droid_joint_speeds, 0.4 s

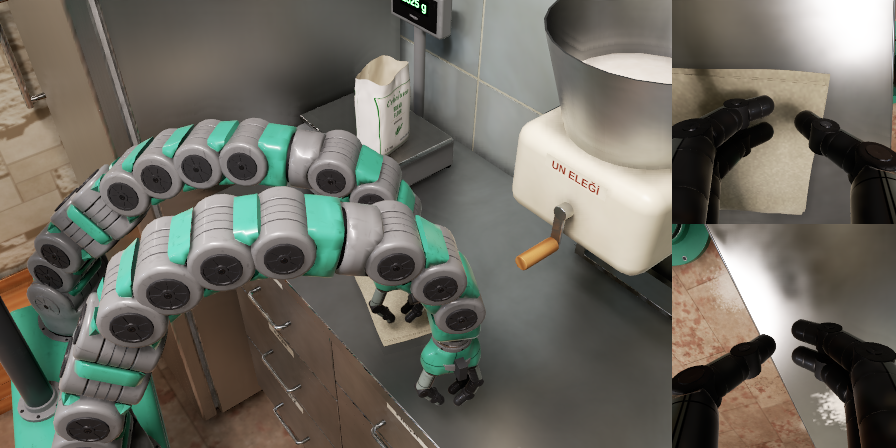R joints 17 10 0 19 1 25 -11, 607 -376 985, 0 0 -100, 100 -9 0, 12, tips 0 -15 145, 12 14 147, -12 13 146. L joints -41 16 6 12 -7 28 27, 625 -156 947, 0 0 -100, -100 10 0, 15, tips 0 17 145, 12 -16 147, -12 -16 147. Camera 243 -952 1966, 24 71 -66, 92 -38 -6

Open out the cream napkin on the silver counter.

[0.00, 0.00, 0.00, 0.00, 0.00, 0.00, 0.00, 0.91, 0.000, 0.000, 0.000, 0.000, 0.000, 0.000, 0.000, 0.000, 0.000, 0.00, 0.00, 0.00, 0.03, 0.00, -0.03, 0.02, 0.88, 0.000, 0.000, 0.000, 0.000, 0.000, 0.000, 0.000, 0.000, 0.000]
